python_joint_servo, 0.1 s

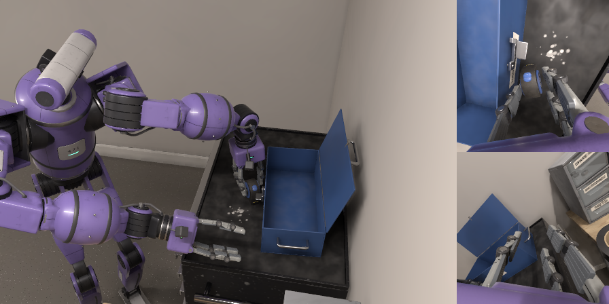R joints 127 44 -107 100 -14 -26 -1, 687 215 1093, 58 77 -26, 34 -52 -78, 50. L joints 147 11 124 115 72 61 -105, 474 428 1026, 3 11 -99, -31 -94 -12, 50. Torso joints 430. Camera 1258 -191 1955, -64 44 -63, 56 83 0
right.servo_j([2.224, 0.766, -1.870, 1.744, -0.245, -0.451, -0.017])
right.gripper.move(0.050)
left.servo_j([2.566, 0.200, 2.165, 2.012, 1.261, 1.065, -1.827])
left.gripper.move(0.050)
torso.move(0.430)

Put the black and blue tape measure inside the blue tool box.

left.servo_j([2.545, 0.204, 2.190, 2.019, 1.298, 1.042, -1.846])
